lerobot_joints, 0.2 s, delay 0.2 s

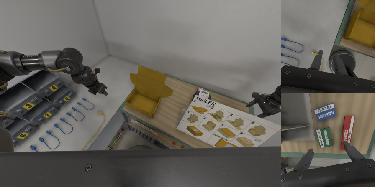R joints 92 72 -125 53 -66 19 1, 373 -749 168, -5 1 -100, 96 -29 -5, 87. L joints 93 41 -102 120 -73 -13 -37, 494 241 241, 21 -9 -97, -40 -92 -1, 32. Torso joints 864. Base. Head -1 54. Camera 123 -1 750, 58 -1 -81, -2 -100 0
{"right_j1.pos": 92.2, "right_j2.pos": 72.4, "right_j3.pos": -124.7, "right_j4.pos": 53.1, "right_j5.pos": -66.4, "right_j6.pos": 19.4, "right_j7.pos": 0.9, "right_grip.pos": 80, "left_j1.pos": 93.3, "left_j2.pos": 41.3, "left_j3.pos": -101.7, "left_j4.pos": 119.7, "left_j5.pos": -72.9, "left_j6.pos": -13.3, "left_j7.pos": -36.9, "left_grip.pos": 29, "t1.pos": 864.0, "forward.pos": 0.0, "left.pos": 0.0, "turn_left.pos": 0.0, "pan.pos": -1.1, "tilt.pos": 54.5}

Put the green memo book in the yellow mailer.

{"right_j1.pos": 93.9, "right_j2.pos": 81.5, "right_j3.pos": -123.2, "right_j4.pos": 58.1, "right_j5.pos": -67.7, "right_j6.pos": 15.5, "right_j7.pos": -0.6, "right_grip.pos": 80, "left_j1.pos": 93.3, "left_j2.pos": 42.1, "left_j3.pos": -101.7, "left_j4.pos": 120.3, "left_j5.pos": -73.1, "left_j6.pos": -13.5, "left_j7.pos": -36.3, "left_grip.pos": 29, "t1.pos": 864.0, "forward.pos": 15.8, "left.pos": 0.5, "turn_left.pos": 3.6, "pan.pos": -1.1, "tilt.pos": 54.5}
